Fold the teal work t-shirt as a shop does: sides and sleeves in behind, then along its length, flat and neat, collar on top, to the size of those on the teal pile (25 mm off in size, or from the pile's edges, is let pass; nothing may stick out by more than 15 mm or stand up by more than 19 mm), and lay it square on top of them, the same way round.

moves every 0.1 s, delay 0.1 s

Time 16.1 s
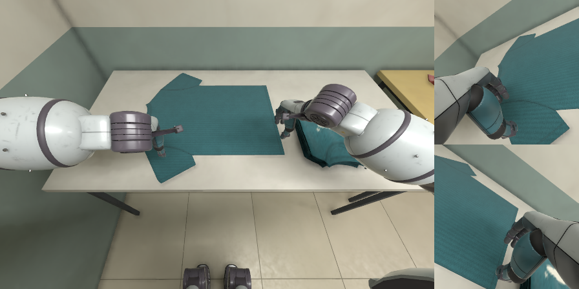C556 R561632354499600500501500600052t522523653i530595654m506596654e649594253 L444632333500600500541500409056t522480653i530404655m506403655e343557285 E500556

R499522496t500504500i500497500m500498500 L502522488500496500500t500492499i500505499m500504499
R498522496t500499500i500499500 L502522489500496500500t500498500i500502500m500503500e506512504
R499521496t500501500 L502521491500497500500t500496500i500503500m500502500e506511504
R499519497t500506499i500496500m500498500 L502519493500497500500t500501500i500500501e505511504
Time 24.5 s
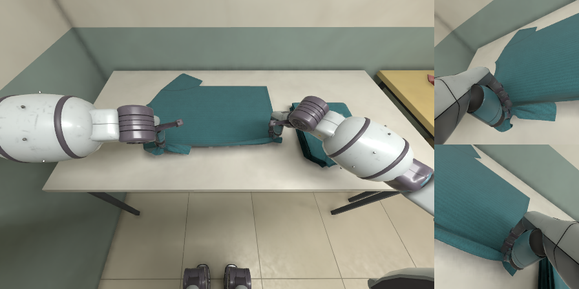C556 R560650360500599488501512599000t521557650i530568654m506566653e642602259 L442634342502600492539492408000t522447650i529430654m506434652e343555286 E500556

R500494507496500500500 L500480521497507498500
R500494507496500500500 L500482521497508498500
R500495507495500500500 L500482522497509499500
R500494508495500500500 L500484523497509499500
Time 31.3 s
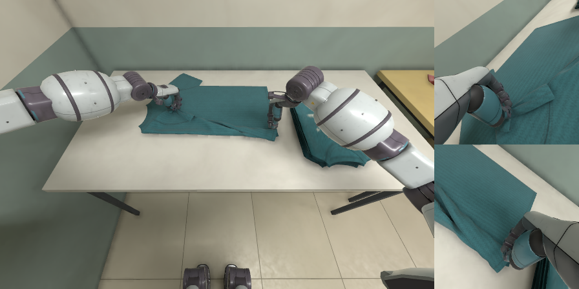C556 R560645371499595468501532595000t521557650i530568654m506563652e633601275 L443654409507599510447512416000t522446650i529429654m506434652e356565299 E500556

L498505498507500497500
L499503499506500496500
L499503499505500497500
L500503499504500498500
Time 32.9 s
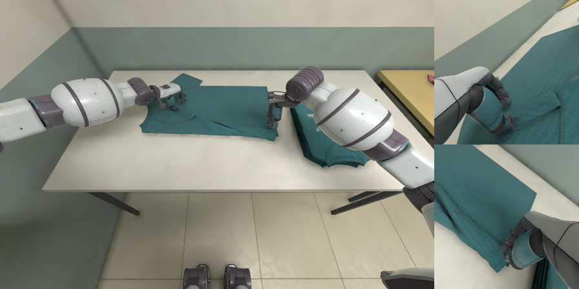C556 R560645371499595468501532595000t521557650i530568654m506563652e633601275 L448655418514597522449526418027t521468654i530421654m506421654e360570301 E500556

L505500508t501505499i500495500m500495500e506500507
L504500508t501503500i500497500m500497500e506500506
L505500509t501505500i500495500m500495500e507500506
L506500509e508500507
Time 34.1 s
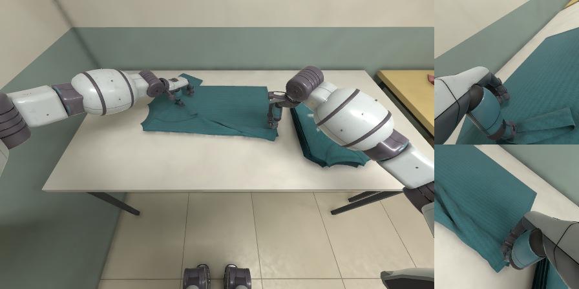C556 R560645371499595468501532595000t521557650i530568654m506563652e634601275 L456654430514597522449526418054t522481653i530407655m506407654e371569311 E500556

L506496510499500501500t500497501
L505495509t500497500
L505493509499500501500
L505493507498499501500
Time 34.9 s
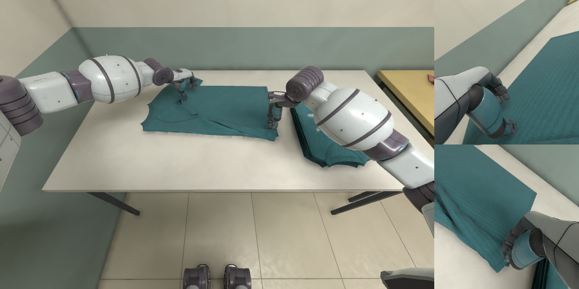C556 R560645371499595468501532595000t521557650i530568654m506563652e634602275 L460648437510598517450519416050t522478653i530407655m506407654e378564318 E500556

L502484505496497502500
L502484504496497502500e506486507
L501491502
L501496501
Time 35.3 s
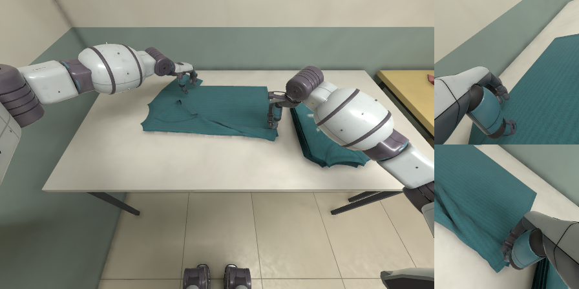C556 R560645371499595468501532595000t521557650i530568654m506563652e633601275 L460642439507599513452515413050t522478653i530407655m506407654e380560320 E500556

hold
hold
hold
R489496501
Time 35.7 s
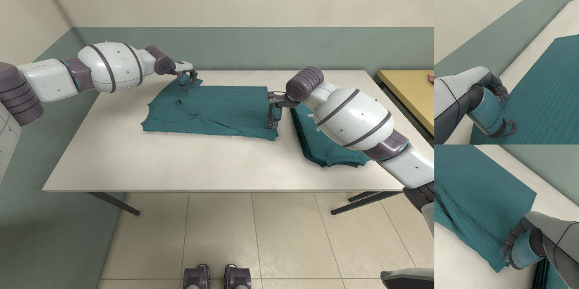C556 R560645371499595468501532595000t521557650i530568654m506563652e634602275 L461642438507599512452514413050t522478653i530407655m506407654e380560320 E500556

R477491502t503509497i500489496m500499500
R471490502t501497501i500497499m500504501
R470491502t501490503i500502500m500506502
R470493503t500487503i499505501m500509502e480508516
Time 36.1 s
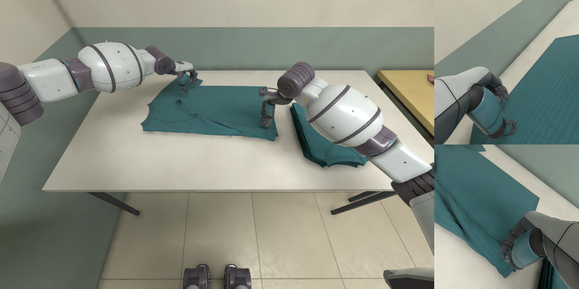C556 R549642372499595468501532595000t521553651i530568654m506567653e628603281 L461642438507599512452514413050t522478653i530407655m506407654e380560320 E500556

R470493504501500500500t501492502i500502500m500504501e479509516
R469495504t500494501i500503500m500504500 L500500500
R468497504i500502500
R466500505
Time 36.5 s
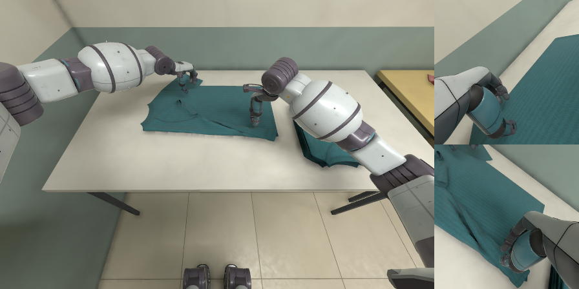C556 R535639374499595469501531595008t521544653i530572654m506573654e618606289 L460642438507599512452514413050t522478653i530407655m506407654e380560320 E500556

R464501506501500500500
R462502507e470508517
R460502508501500500500e467508518
R459503508e467506518
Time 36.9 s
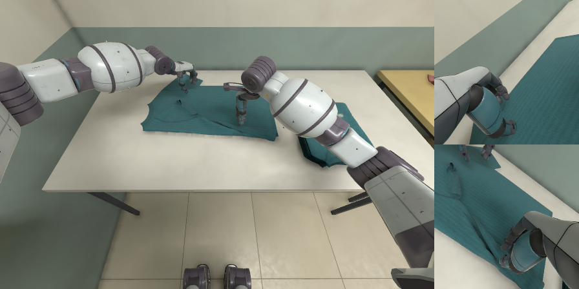C556 R519640377499595469501531595010t521543653i530573655m506573654e606609297 L460642439507599512452514413050t522478653i530407655m506407654e380560320 E500556

R459504507e469503518
R461504507501500500500e476493520
R463504507e480490519
R468504506
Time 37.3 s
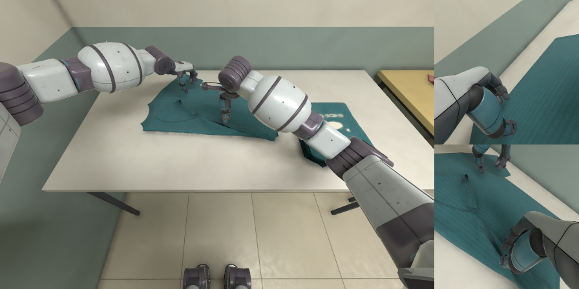C556 R502641380500595470501530595010t521543653i530573655m506573654e594607306 L461642438507599512452514413050t522478653i530407655m506407654e380560320 E500556

R472506505
R476508505
R479511504
R481516503
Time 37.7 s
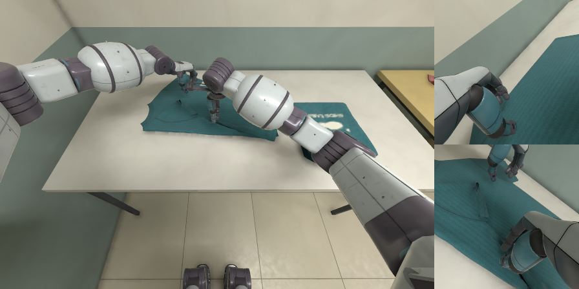C556 R491645383500595470501530595010t521543653i530573655m506574654e585607310 L461642438507599512452514413050t522478653i530407655m506407654e380560320 E500556

R482517502
R487516502e489508498
R492513502e492508497
R499511501501500500500
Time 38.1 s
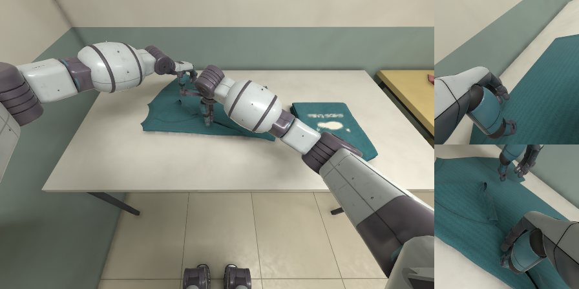C556 R485652384500595470501530595010t521543653i530573655m506573654e580610310 L461642438507599512452514413050t522478653i530407655m506407654e380560320 E500556

R504507501
R509504501
R511503501
R512502501
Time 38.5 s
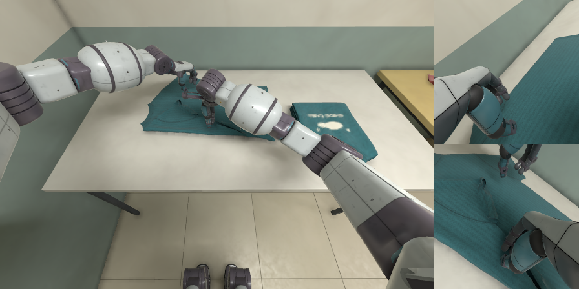C556 R488654384500596471501529596010t521543653i530573655m506573654e582611308 L461642438507599512452514413050t522478653i530407655m506407654e380560320 E500556

R512501501
R513500501
R514500501
R515500501
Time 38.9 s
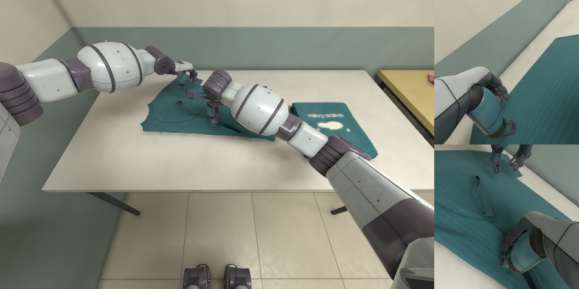C556 R493654384500596471501529596010t521543653i530573655m506573654e587610307 L461642438507599512452514413050t522478653i530407655m506407654e380560320 E500556

R515500500
R516500500e511501494
R516500501e510501493
R516501501
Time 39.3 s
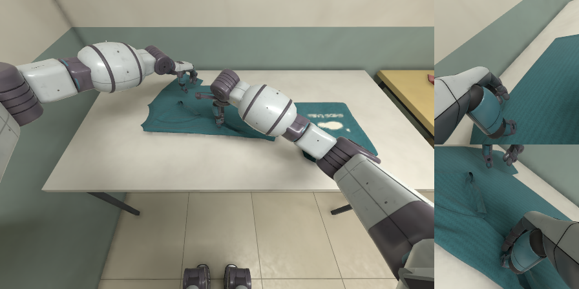C556 R500655385500596471501529596010t521543653i530573655m506573654e592610305 L460642438507599512452514413050t522478653i530407655m506407654e380560320 E500556

R517500501
R517501500
R517500500
R518500500
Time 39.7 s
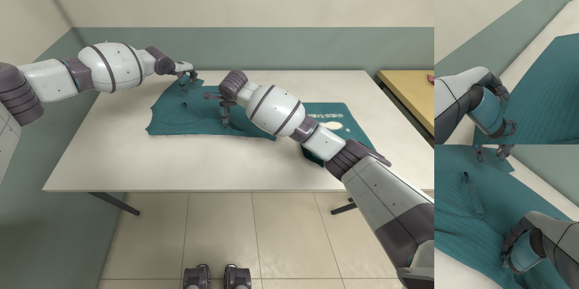C556 R507655385500596471501529596010t521543653i530573655m506573654e597609302 L461642439507599512452514413050t522478653i530407655m506407654e380560320 E500556

R517500500
R518500500
R518500500e512501493
R519500500
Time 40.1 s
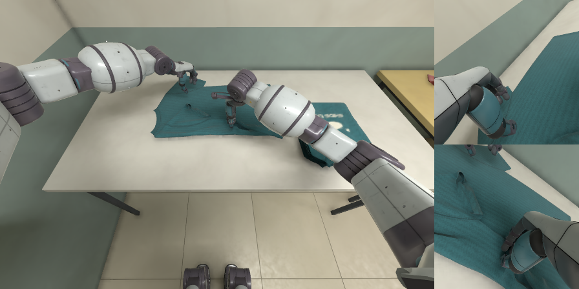C556 R515654385500596471501529596010t521543653i530573655m506573654e603608300 L461642439507599512452514413050t522478653i530407655m506407654e380560320 E500556

R518501499
R518499500
R517500500
R516500500
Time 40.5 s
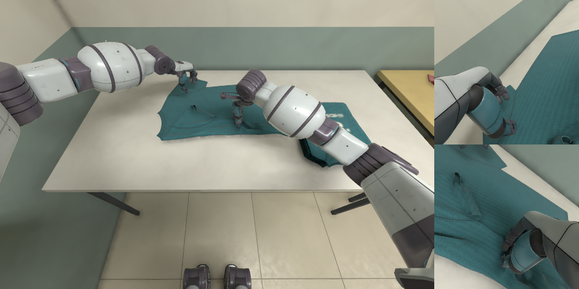C556 R523655384500596471501529596010t521543653i530573655m506573654e608607297 L460642438507599512452514413050t522478653i530407655m506407654e380560320 E500556

R515500500
R514500500
R512500500
R512501500i500501500
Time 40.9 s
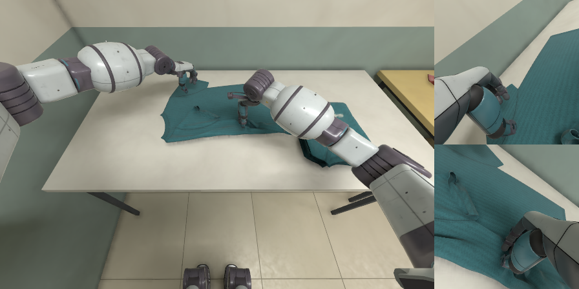C556 R529654384500596471501529596010t521543653i530573655m506573654e613606295 L461642438507599512452514413050t522478653i530407655m506407654e380560320 E500556

R510501500
R506500500
Ri500499500
Ri500499500
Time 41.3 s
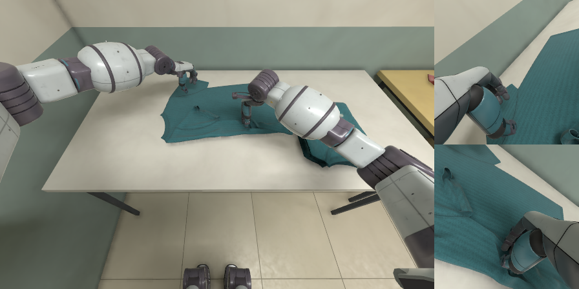C556 R532654384500596471501529596010t521543653i530574655m506573654e614605293 L460642438507599512452514413050t522478653i530407655m506407654e380560320 E500556

hold
L500501499
L497504498499499501500
R500501500 L494507496498498501500
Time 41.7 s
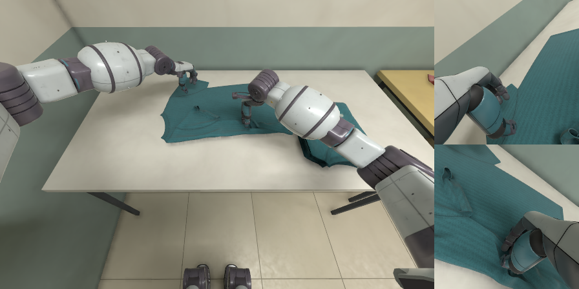C556 R532655384500596471501529596010t521543653i530573655m506573654e614605293 L460642438506599512453514413050t522478653i530407655m506407654e380560320 E500556

L493510494497498501500
L492513492497498502500
L491514492496497502500
R500501500 L490515492496497502500
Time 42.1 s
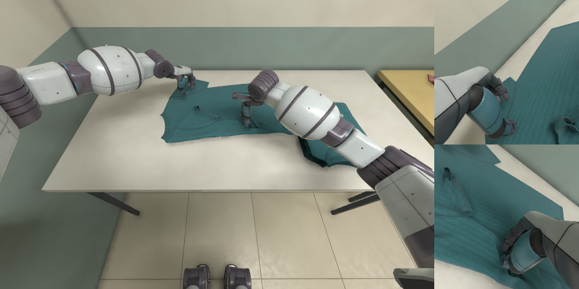C556 R532655384500596471501529596010t521543653i530573655m506573654e614605293 L456648435504600507456508411050t522478653i530407655m506407654e379561319 E500556

L491514493497498501500
L493513494498499501500
R500501500 L495512496498499501500e501500501
Ri500501500 L497511498
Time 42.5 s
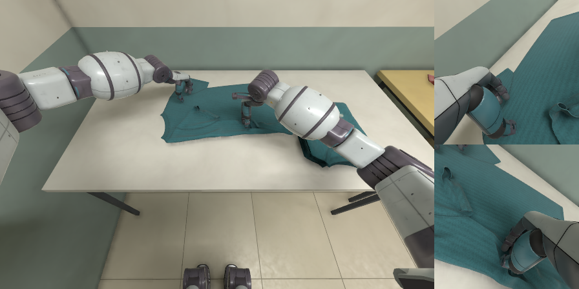C556 R532655384500596471501529596010t521543653i530573655m506573654e614605293 L453654432502600503458504409050t522478653i530407655m506407654e378563318 E500556

L498509499499500501500
R500501500 L499507499
L499506499
L500504499
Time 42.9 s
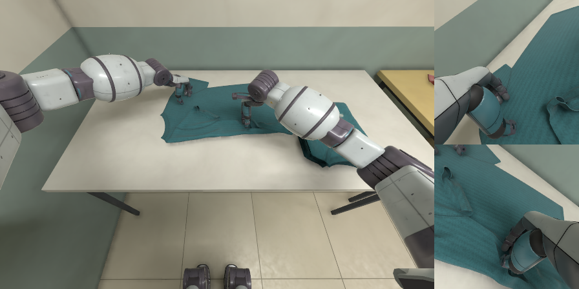C556 R532655384500596471501529596010t521543653i530573654m506573654e614605293 L452657431501600503458503409050t522478653i530407655m506407654e379564318 E500556

R500501500m500500501 L500502500
hold
Lt499500501
hold
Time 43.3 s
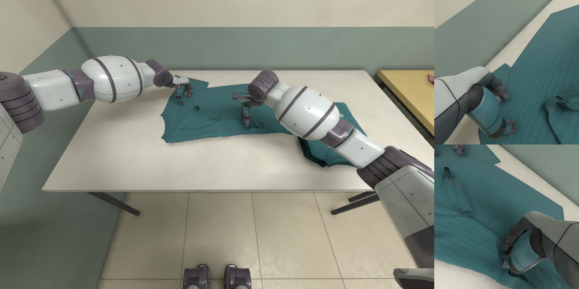C556 R532655384500596471501529596010t521543653i530573654m506573655e614605294 L452657431501600503458503409050t522477653i530407655m506407654e379564319 E500556

hold
R498501498 L499502499
R497501497500501500500 L497502499
R496501496i500501501 L496502498500501500500
